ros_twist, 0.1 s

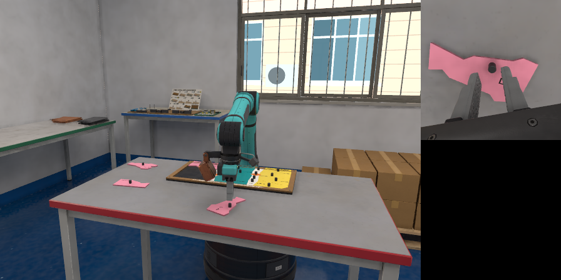R 838 79 49, 0 0 -100, 99 17 0, 28. Base. Camera 1852 340 477, -93 -31 -21, -31 95 0

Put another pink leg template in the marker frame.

twist: {linear: {x: 0.005, y: -0.003, z: -0.053}, angular: {x: 0.00, y: 0.00, z: 0.00}}
gripper: {position: 0.028}
cmd_vel: {linear: {x: 0.000, y: 0.000}, angular: {z: 0.00}}
